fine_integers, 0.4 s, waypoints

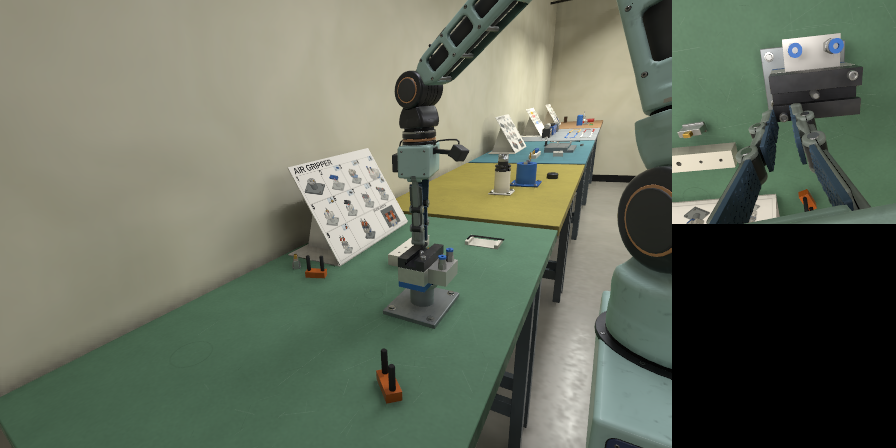R 412 -178 145, 0 0 -100, -16 99 0, 18. Base. Camera 115 488 400, 58 -76 -30, -80 -59 -8
41207,-17778,14531,-2580,31282,61,1776,0,0,0

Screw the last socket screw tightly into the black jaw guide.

41225,-17755,14483,-11933,29041,66,1776,8,0,0
